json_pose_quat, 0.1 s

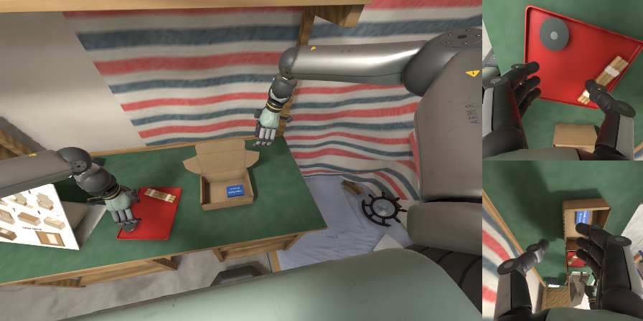R 618 -175 1017, 1 26 -96, -100 -1 -2, 40, tips 0 -30 145, 23 28 147, 0 28 147, -23 28 146. L 468 371 844, 0 0 -100, 100 0 0, 68, tips 0 44 145, 23 -42 147, 0 -42 147, -23 -42 147. Base. Head -10 50. Camera 131 -12 1480, 63 -11 -77, -17 -99 0
{"right": {"position": [0.618, -0.175, 1.017], "rotation": [0.099, -0.704, 0.698, 0.089], "gripper": 0.040, "thumb": [0.000, -0.030, 0.145], "index": [0.023, 0.028, 0.147], "middle": [0.000, 0.028, 0.147], "ring": [-0.023, 0.028, 0.146]}, "left": {"position": [0.468, 0.371, 0.844], "rotation": [0.002, 0.709, 0.705, -0.001], "gripper": 0.068, "thumb": [0.000, 0.044, 0.145], "index": [0.023, -0.042, 0.147], "middle": [0.000, -0.042, 0.147], "ring": [-0.023, -0.042, 0.147]}, "base": [0.000, 0.000, 0.000], "head": [-0.173, 0.873]}

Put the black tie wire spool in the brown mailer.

{"left": {"position": [0.460, 0.399, 0.830], "rotation": [-0.001, 0.707, 0.708, 0.002], "ring": [-0.023, -0.043, 0.147]}}
